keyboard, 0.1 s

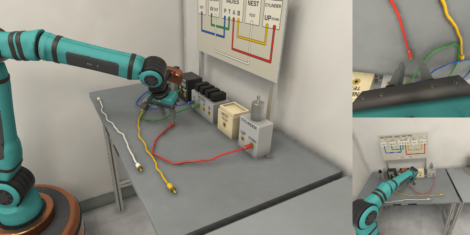R -48 496 1006, 18 91 37, -88 -2 48, 36. Camera 558, -2 45 89, 100 4 0

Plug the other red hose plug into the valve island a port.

> d1 f11 i1 l1
